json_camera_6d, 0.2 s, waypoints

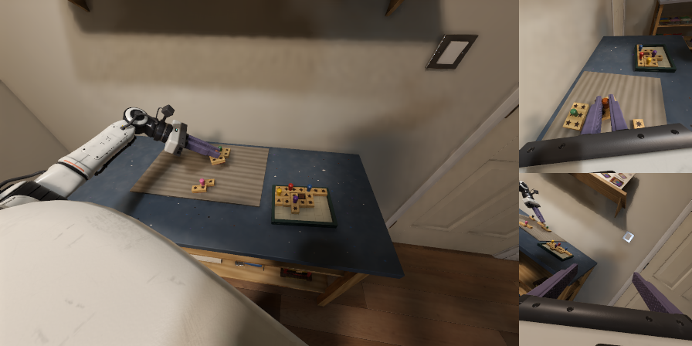R 467 262 138, -5 -66 75, 91 -34 -23, 128. L -163 -76 676, 78 30 55, 21 70 -68, 16. Base. Head 33 46. Camera 526, 0 -70 -71
{"right": {"position": [0.467, 0.262, 0.138], "rotation": [-0.408, -0.668, -0.622, 0.911, -0.339, -0.233], "gripper": 0.128}, "left": {"position": [-0.163, -0.076, 0.676], "rotation": [0.586, -0.651, -0.482, 0.214, 0.698, -0.683], "gripper": 0.016}, "base": [0.000, 0.000, 0.000], "head": [0.570, 0.795]}

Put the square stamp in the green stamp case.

{"right": {"position": [0.467, 0.262, 0.138], "rotation": [-0.408, -0.669, -0.621, 0.911, -0.338, -0.235], "gripper": 0.128}, "left": {"position": [-0.159, -0.074, 0.674], "rotation": [0.586, -0.648, -0.486, 0.206, 0.699, -0.685], "gripper": 0.000}, "base": [0.000, 0.000, 0.000], "head": [0.570, 0.795]}
